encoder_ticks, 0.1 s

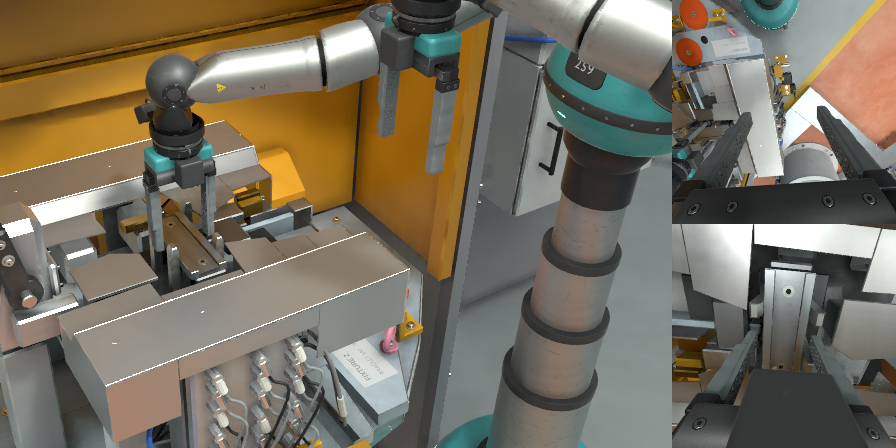R joints 76 -13 81 36 103 83 65, 557 -222 102, 0 -1 -100, 100 3 0, 64. L joints 105 27 -84 95 -76 102 -110, 398 52 342, 0 0 -100, 0 100 0, 80. Torso joints 380. Camera 926 715 811, -45 -69 -57, -85 52 5
2912,1902,2964,2460,3218,2987,2787,64,3239,2360,1098,3129,1187,3206,796,80,380

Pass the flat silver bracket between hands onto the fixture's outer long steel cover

2909,1904,2965,2457,3219,2984,2788,64,3239,2360,1098,3129,1187,3206,796,80,380
